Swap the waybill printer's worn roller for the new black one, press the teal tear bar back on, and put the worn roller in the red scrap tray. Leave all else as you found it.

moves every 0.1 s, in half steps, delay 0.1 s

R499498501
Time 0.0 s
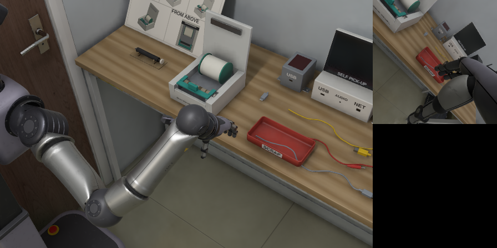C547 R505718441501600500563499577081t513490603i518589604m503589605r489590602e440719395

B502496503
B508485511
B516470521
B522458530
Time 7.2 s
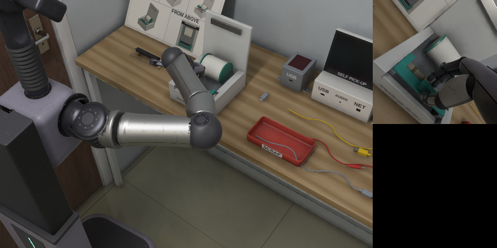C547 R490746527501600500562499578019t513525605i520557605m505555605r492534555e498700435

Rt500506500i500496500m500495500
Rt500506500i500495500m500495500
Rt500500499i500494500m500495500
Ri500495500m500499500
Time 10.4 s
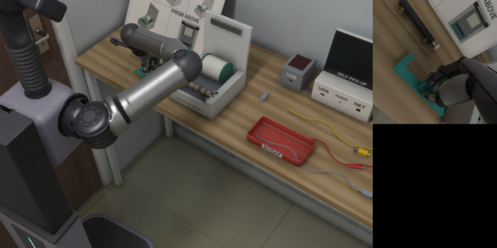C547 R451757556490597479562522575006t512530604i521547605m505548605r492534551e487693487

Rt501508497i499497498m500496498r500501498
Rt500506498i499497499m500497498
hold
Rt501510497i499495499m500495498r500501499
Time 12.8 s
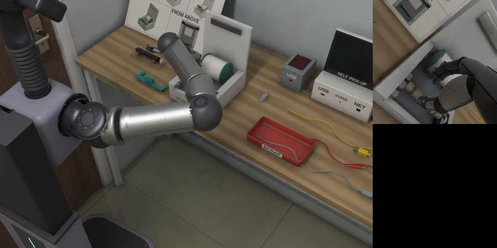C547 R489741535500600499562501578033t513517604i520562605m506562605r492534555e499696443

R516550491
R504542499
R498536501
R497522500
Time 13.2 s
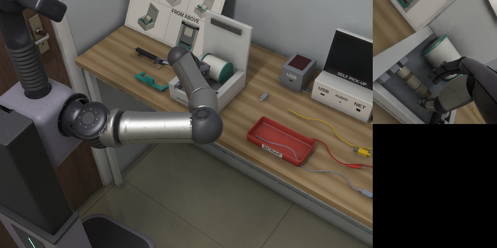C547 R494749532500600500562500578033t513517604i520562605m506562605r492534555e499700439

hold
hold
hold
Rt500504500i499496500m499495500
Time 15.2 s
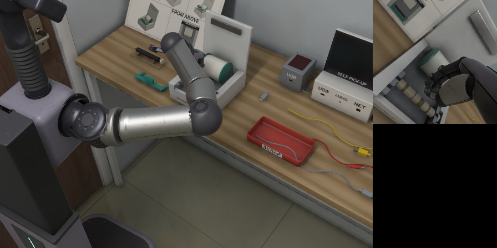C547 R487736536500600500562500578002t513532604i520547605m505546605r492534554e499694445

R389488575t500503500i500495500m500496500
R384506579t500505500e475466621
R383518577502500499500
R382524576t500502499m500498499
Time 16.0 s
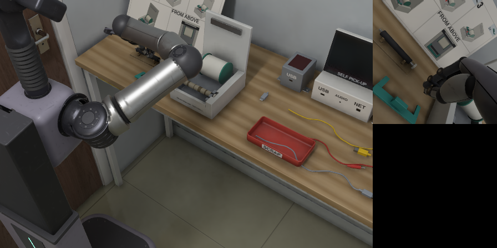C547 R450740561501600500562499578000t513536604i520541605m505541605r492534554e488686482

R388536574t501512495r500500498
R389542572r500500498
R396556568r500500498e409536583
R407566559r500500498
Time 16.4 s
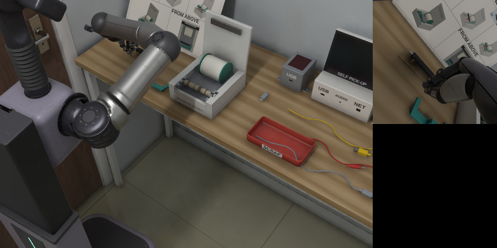C547 R431746575501600500562499578000t513537603i521540605m505541604r492534551e473688501

R431572541r500500498
R456566525r500500498
R480544510r500501498
R492522503
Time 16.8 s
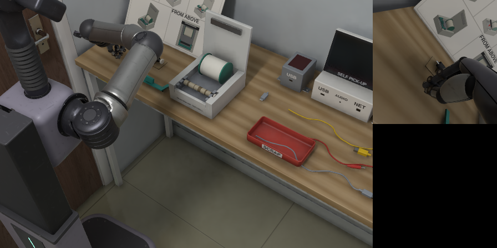C547 R420758582501600500562499578000t513537603i521540605m505541604r492534549e460695511

Rr500501499
Rr500501499
hold
Rr500501499
hold
R500498497
hold
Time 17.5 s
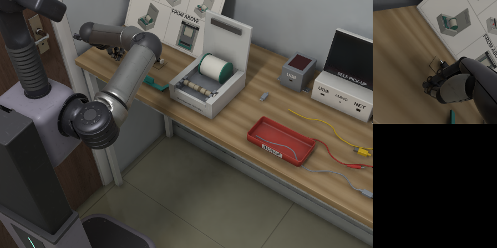C547 R419760582501600500562499578000t513537603i521540605m505541604r492536547e459696512

hold
hold
R519484486t501511496i497495498e523496488
R540468473t501504498i499500499m500501499r500499502
R569456456t500490501i500512501m500513501r500499504
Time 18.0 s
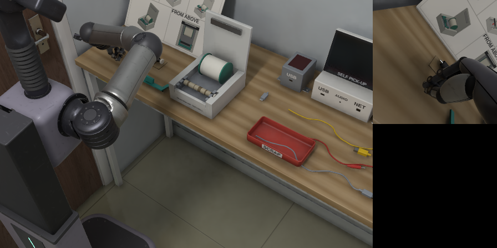C547 R420759582501600500562499578000t513537603i520541605m505541604r492536547e460696511

R585454444t500481501i500519501m501520501r500498507e583468438
R597456435t500480501i500518500m500519501r500498507
R600458433i500512499m500511500r500499505
R601460432t500494500i500506499e582480406
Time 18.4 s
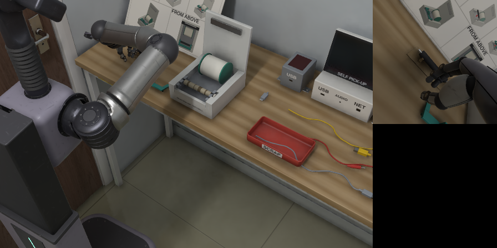C547 R434752573501600501562499578023t513522605i520557606m506558605r492534553e473691502

R601460432
R600462430
R600464430e563496391
R600466430
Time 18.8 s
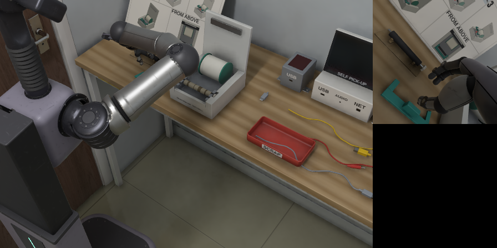C547 R451745561501600501562499578034t513516604i520562605m505562605r492534555e487687484

R600466430
R600466430
R600468430e531522384
R602476429
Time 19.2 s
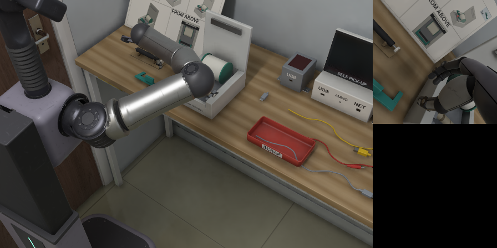C547 R469739549501600501562499578034t513516605i520563605m505562605r492534555e495688464

R601486432
R591504437
R576520448
R551538465
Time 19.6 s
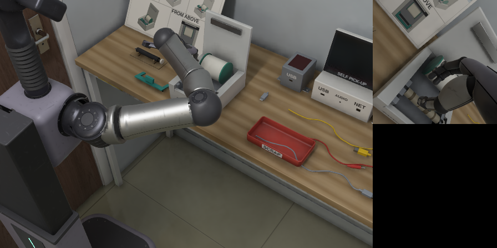C547 R487737537501600501562499578034t513516605i520563605m505562605r492534555e498693445

R528546481
R511536492
hold
hold
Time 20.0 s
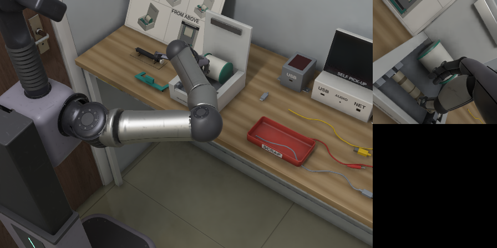C547 R494743532501600500562499578034t513516605i520563605m505562605r492534555e498698438

hold
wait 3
R497500502
hold
R497500502
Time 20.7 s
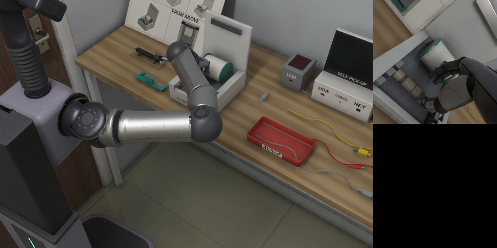C547 R494744532501600500562499578034t513516605i520563605m505562605r492534555e498698438

hold
hold
R498522501
R496544501
R497552500
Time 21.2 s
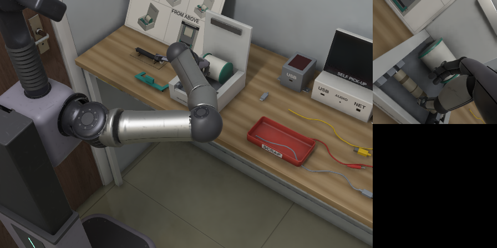C547 R494748532501600500562499578034t513516605i520563605m505562605r492534555e499699439

R497542500
R498524501
hold
hold
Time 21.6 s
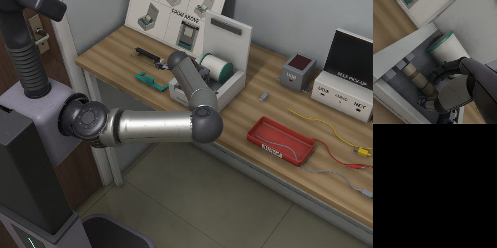C547 R494753532501600500562499578034t513516605i520563605m505562605r492534555e499700439

hold
Rt500505500i500497500m500496500
Rt500506500i500496500m500495500
hold
Rt500505500i500496500m500495500
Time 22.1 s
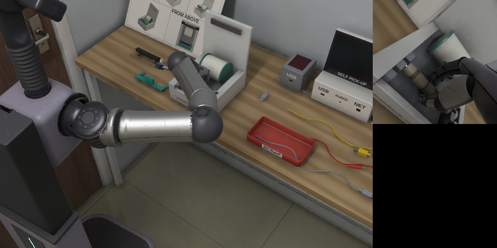C547 R494753532501600500562499578026t513520605i520560605m505558605r492534555e499700439

Rt500504500i500496500m500495500
Rt500504500i500496500m500495500
Rt500504500i500496500m500495500
Rt499500500i500496500m500495500
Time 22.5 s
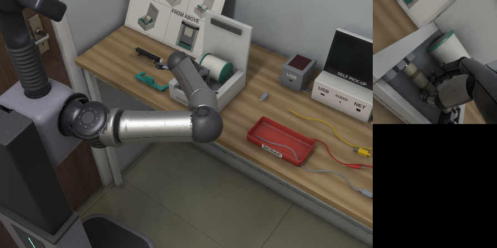C547 R494753532501600500562499578017t513524605i520555605m505553605r492534555e499700439

R497498500i500496501m500501500
R497492500i500496500m500501499
R497486500i500495500
R500478500t500506499i499498499m500496499
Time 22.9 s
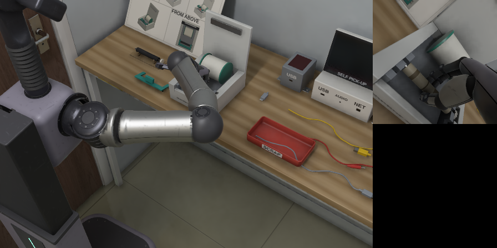C547 R494753532501600500562499578017t512524605i521552606m505553605r492534555e499700439

R498474501t501511497i499496498m500493498r500500498
R500468500t502516495i498493497m499492497
R498466501m499494498r500500497
R498474501
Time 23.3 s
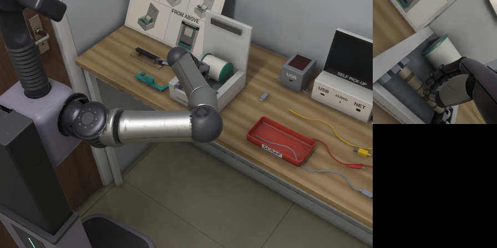C547 R494748532501600501562499578000t514535602i519547604m505546603r492534554e499699439

Rt499494504i501500502m501500503r500500502
Rt499494504m501500503
Rt499497503i501499501m501499502
Rt500503501i500495500m500496500
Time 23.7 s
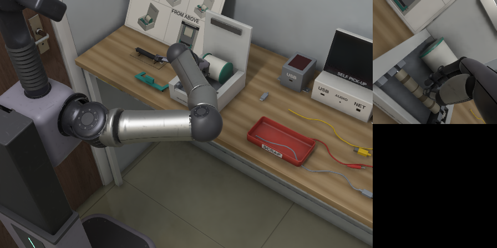C547 R494746532501600500562499578001t513532604i520546605m506545605r492534555e499698439

Rt500497500i500502500m500505500
R497498500t500487500i500513500m500515500
Rt500483500i501520501m500518500
Ri500515500
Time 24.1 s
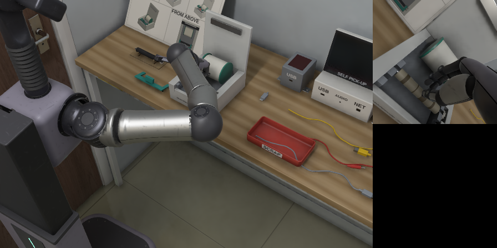C547 R494746532501600500562499578019t513524605i520555606m506556605r492534555e499698439

hold
hold
R500502500m500501500
R497520500
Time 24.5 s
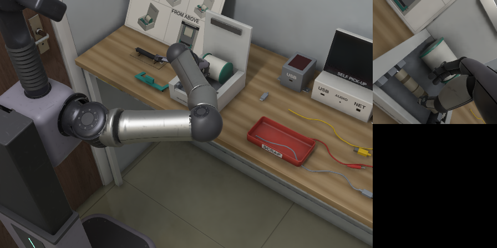C547 R494746532501600500562499578033t513517605i520562606m506562605r492534555e499698439

R496538498e501518502
R496544498
R497538500
hold
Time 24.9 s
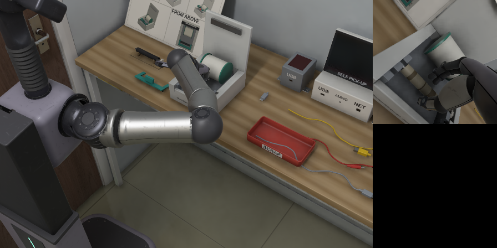C547 R494752532501600500562499578033t513517605i520562605m506562605r492534555e499700439

R497510500
hold
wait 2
Rt500506500i500494500m500495500
hold
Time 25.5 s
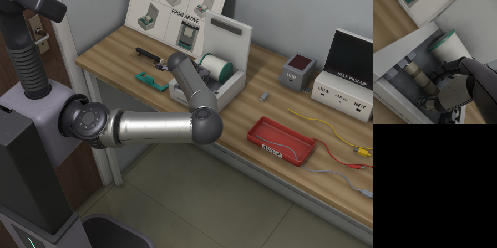C547 R494754532501600500562499578033t513517605i520562605m506562605r492534555e499701439

Rt500506500i500494500m500495500
Rt500506500i500494500m500495500
Ri500494500m500495500
Rt500505500i500494500m500495500
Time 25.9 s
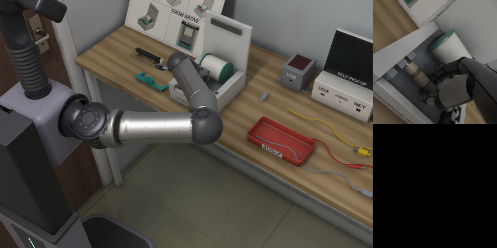C547 R494754532501600500562499578020t513523605i520555606m506556605r492534555e499701439

Rt500506500m500495500
Rt500501500i500499500
Rt501512496i499493498m499495498r500500499
Rt502522491i498488495m499491495r500500497
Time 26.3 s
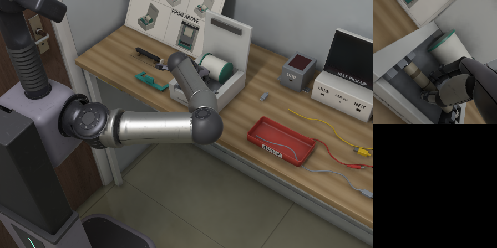C547 R494754532501600500562499578014t513526606i520552606m506552606r492534555e499701439

Rt503529486i497484494m499487493
Ri497485494
Ri497484494m499487494r500500498
Rt503527488r500500498
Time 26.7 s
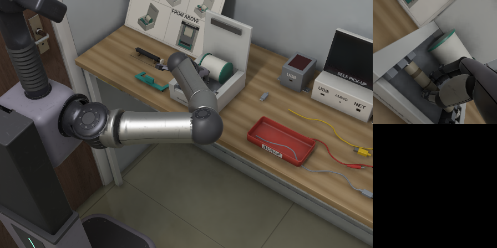C547 R494754532501600500562499578010t513529604i520551606m505551605r492534553e499701439

R498494501r500500498
R498490501
R497484500r500500498
R497482500
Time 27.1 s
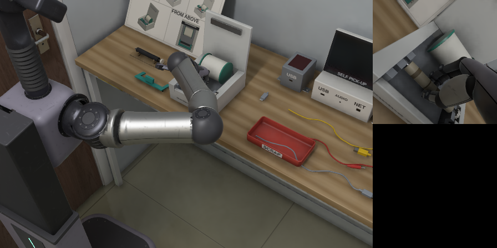C547 R494753532501600500562499578010t512528604i520551606m504551605r492534550e499701439

R497478500
R497472500r500501498
R497472500
hold
